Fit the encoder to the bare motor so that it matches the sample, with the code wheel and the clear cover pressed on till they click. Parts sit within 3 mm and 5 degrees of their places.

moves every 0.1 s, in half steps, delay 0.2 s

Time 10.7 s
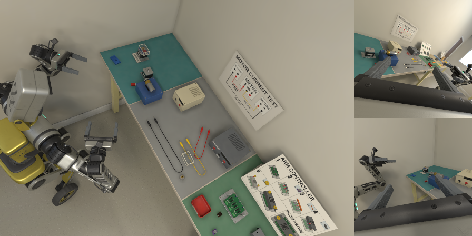C561 R469758367501507600599489500110e481825310 L433754441598507483486469406110e372817477

hold
R500498500 L500498500
R500490500e500490500 L500490500e500490500
R500478500e500478500 L500478500e500478500
R500468500e500468502 L500468500e500468500
R500460500e500460500 L500462500e500462500
R500452500e499452496 L500452500e502452500
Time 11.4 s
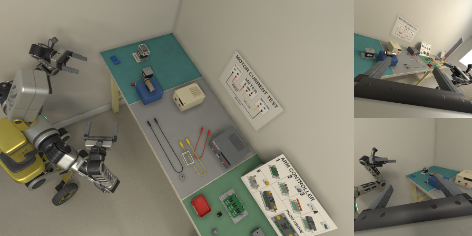C561 R469754367501507600599489500110e481820309 L433750441598507483486469406110e372812477

R500446500e500444492 L500444500e502444501
R500452500e501450496 L500450500e500450502
R500460500e500460502 L500460500e500460500
R500458500e500460500 L500460500e500460500
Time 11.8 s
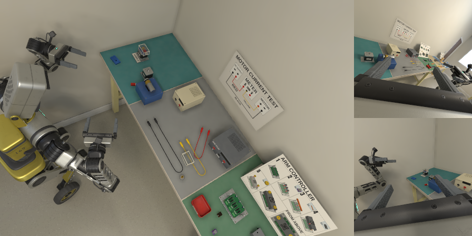C561 R469744367501507600599489500110e481809308 L433740441598507483486469406110e372801477

R500460500e500460500 L500460500e500460500
R500462500e500462500 L500462500e500462500
R500464500e500464502 L500464500e500464500
R500462500e500462500 L500462500e500462500
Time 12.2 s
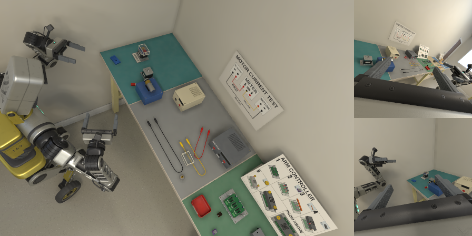C561 R469735367501507600599489500110e481801308 L433731441598507483486469406110e372793477

R500462500e500462500 L500462500e500462500
R500462500e500462500 L500462500e500462500
R500464500e500464502 L500464500e500464500
R500464500e500464500 L500464500e500464500
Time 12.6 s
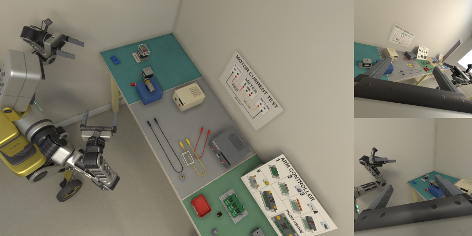C561 R469727367501507600599489500110e481793308 L433723441598507483486469406110e372785477

R500464500e500464500 L500464500e500464500
R500464500e498464500 L500464500e500464500
R500460500e500460500 L500460500e500460500
R500462500e500462502 L500462500e500462500
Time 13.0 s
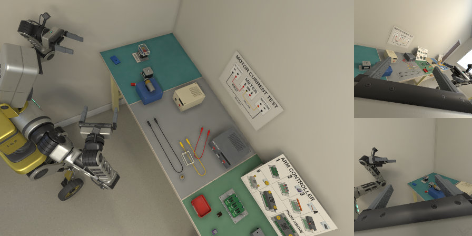C561 R469719367501507600599489500110e481785308 L433715441598507483486469406110e372777477

R500462500e500462500 L500462500e500462500
R500462500e500462500 L500462500e500462500
R500464500e500464500 L500464500e500464500
R500466500e500466502 L500466500e500466500
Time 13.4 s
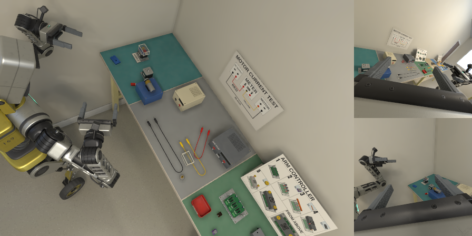C561 R469712367501507600599489500110e481779308 L433708441598507483486469406110e372771477

R500466500e499466502 L500466500e500466500
R500470500e498472507 L500470500e498470499
R500480500e498482509 L500480500e496480499
R500492500 L500492500
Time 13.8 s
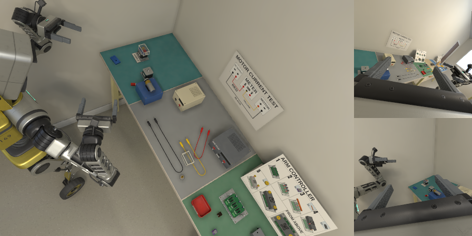C561 R469703367501507600599489500110e481769309 L433699441598507483486469406110e372761477

hold
hold
hold
hold
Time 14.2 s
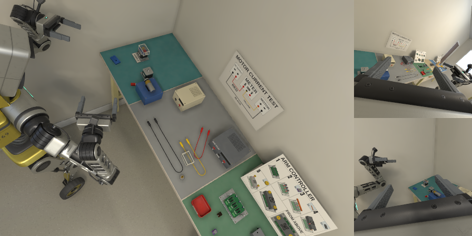C561 R469702367501507600599489500110e481769310 L433698441598507483486469406110e372760477

hold
B500500496
B500500489
B500500480
B500500470
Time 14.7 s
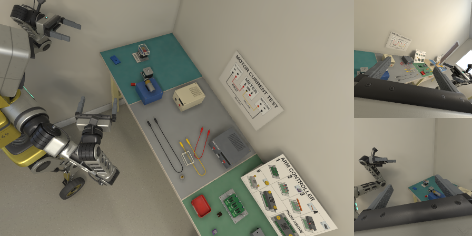C561 R469701365502507600599489499110e480769308 L434698440598507482485469406110e373760477

B500500461
R500500498 B500500453
L501498498 B500500445
B500500438
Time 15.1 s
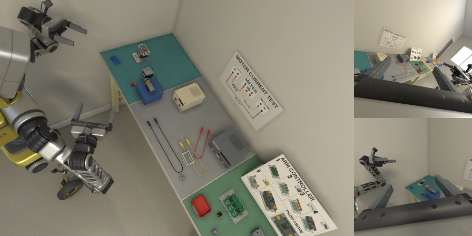C561 R468701354513507599599489488110e473769296 L442698432595507471475469408110e385760476

B500500433
B500500428
R500498498 B500500423
B500500420
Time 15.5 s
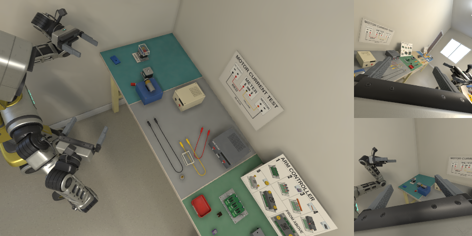C561 R463701335532507594594489469110e456769277 L453697416588507453457469415110e406760470

B500500419
L500500500 B500500418
B500500418
B500500419
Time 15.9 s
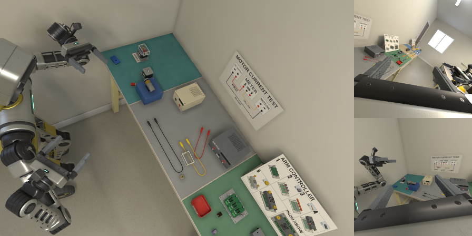C561 R454701315551507585586489449110e439768262 L461697397576507435440469426110e424760461

B500500421
B500500425
B500500430
B500500435
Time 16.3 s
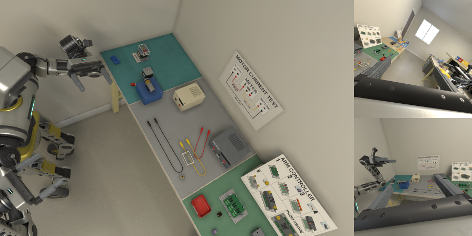C561 R437701294572507569569489429110e404768246 L466697371556507418423469445110e449760441

B500500442
B500500449
R502500501 B500500457
L500500502 B500500465
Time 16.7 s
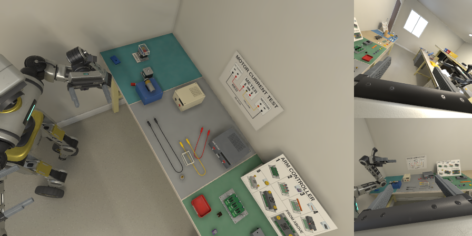C561 R424701284582507556557489418110e387768242 L465697356542507410415469458110e459760428

B500500474
B500500483
R502500501 L500500502
B505500499
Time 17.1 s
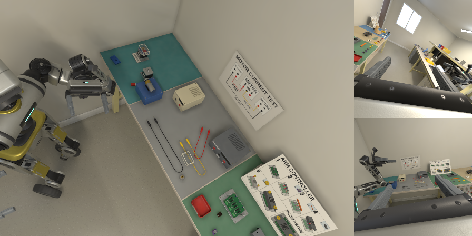C561 R416701279587507548549489413110e373768241 L464697346533507406411469466110e465760418

B514500501
B525500500
B536500500
L504502499 B546500500
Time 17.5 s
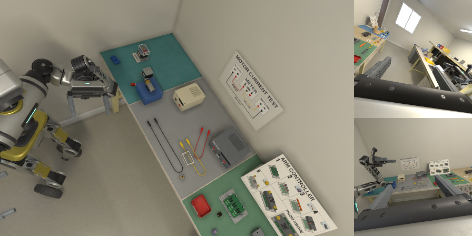C561 R421701278588507548548489413110e377768239 L468697345533507406411469467110e471760416

B554500500
B560500500
B564500500
B566500500
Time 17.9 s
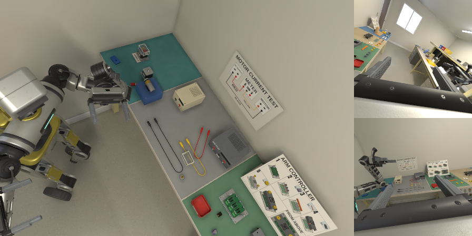C561 R443701272588507548548489413110e398768234 L490697340533507406411469467110e492760411

B567500500
B567500500
B564500500
B559500500
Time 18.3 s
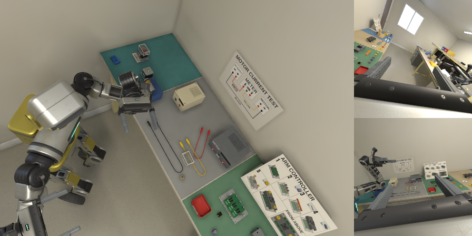C561 R467701266588507548548489413110e419768229 L515698334533507406411469467110e513760406

B552500500
R496500501 B545500500
B536500500
B526500500
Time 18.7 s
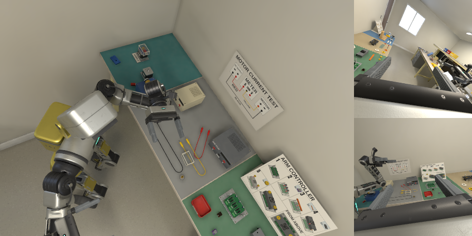C561 R492701261588507548548489413110e445768223 L539698328533507406411469467110e538760399

B514500500
B505500502
B500500511
B499500524
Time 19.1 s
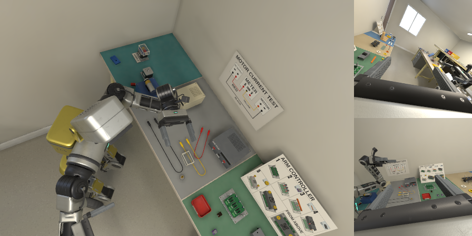C561 R501701258588507548548489413110e456768220 L549698325533507406411469467110e550760397

R502500501 B500500539
L501500504 B500500551
R502500501 B501500561
B501500569
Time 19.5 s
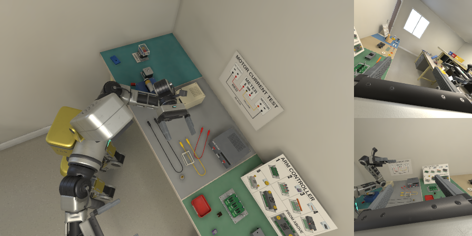C561 R510701264582507557557489419110e470768221 L550698336543507410415469457110e544760407

B500500573
B500500574
B500500572
R500500500 B500500567
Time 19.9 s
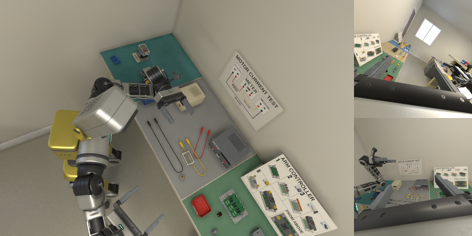C561 R524701276570507571571489431110e489768226 L550698354559507419424469442110e534760421

B500500559
L500500500 B500500548
B500500535
R500500498 B500500521
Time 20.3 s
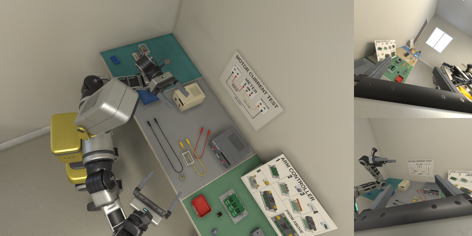C561 R536701291555507583583489446110e513768236 L547697373573507432437469429110e517760435

L501500498
R499500496
hold
L500500498
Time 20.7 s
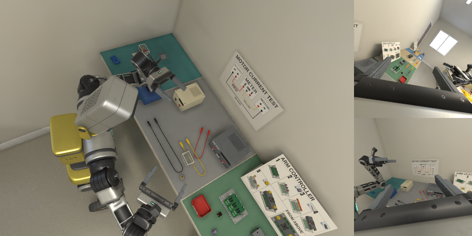C561 R539701296551507586586489450110e520768240 L546698378576507436441469426110e511760440

hold
hold
L512502491495498497460
L528502481488496495460
L548504470477494491467
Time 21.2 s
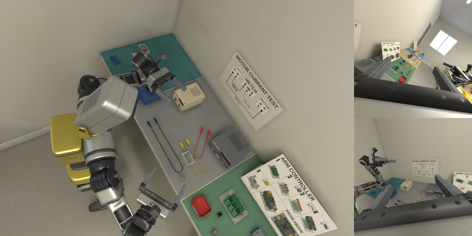C561 R539701295551507586586489450110e520769240 L546698378576507436441469426110e511760440

L562506466468490485500
L567506479460488479500e488590433
L564502499456484472500e476600426
L556504527453482468500e459602434
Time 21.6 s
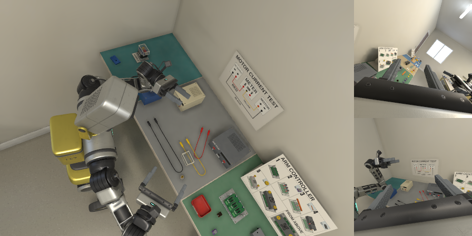C561 R539701295551507586586489450110e520768240 L557698371580488441442460429062e511774429

L548510552455484466500e446594447
L536522580460486464500e435582479
L524534599469490466500e431564519
L513544604483496471500
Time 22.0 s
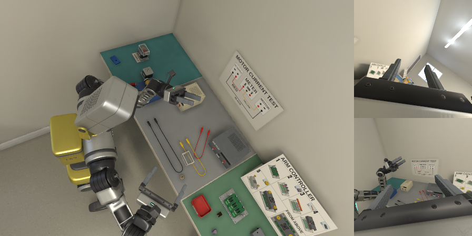C561 R539701295551507586586489450110e520768240 L568700378578453459439452437062e500794419

L502550600492500475500
L496556594502504485500
L493560588509508494500
L488562585513512503500e407410649
